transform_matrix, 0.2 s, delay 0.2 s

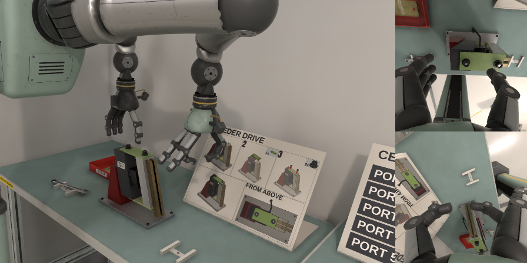R 332 -349 263, 0 0 -100, -96 26 0, 30, tips 0 -25 129, 23 99 132, 0 23 131, -23 102 129. L 342 -2 251, 0 0 -100, 4 -100 0, 102, tips 0 62 145, 23 -59 147, 0 -58 147, -23 -59 147. Base. Camera -307 -938 598, 70 66 -28, 70 -71 6
right matrix: -0.262 -0.965 -0.004 0.332 -0.965 0.262 -0.002 -0.349 0.003 0.004 -1.000 0.263; gripper: 0.030; thumb: 0.000 -0.025 0.129; index: 0.023 0.099 0.132; middle: 0.000 0.023 0.131; ring: -0.023 0.102 0.129
left matrix: 0.999 0.043 -0.003 0.342 0.043 -0.999 -0.005 -0.002 -0.004 0.005 -1.000 0.251; gripper: 0.102; thumb: 0.000 0.062 0.145; index: 0.023 -0.059 0.147; middle: 0.000 -0.058 0.147; ring: -0.023 -0.059 0.147
base: 0.000 0.000 0.000

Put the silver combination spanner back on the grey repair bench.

right matrix: -0.262 -0.965 -0.004 0.332 -0.965 0.262 -0.003 -0.349 0.004 0.003 -1.000 0.263; index: 0.023 0.103 0.128; ring: -0.023 0.103 0.130
left matrix: 0.795 0.607 0.000 0.335 0.607 -0.795 -0.002 0.025 -0.001 0.002 -1.000 0.255; gripper: 0.077; thumb: 0.000 0.051 0.145; index: 0.023 -0.041 0.147; middle: 0.000 -0.041 0.147; ring: -0.023 -0.041 0.147
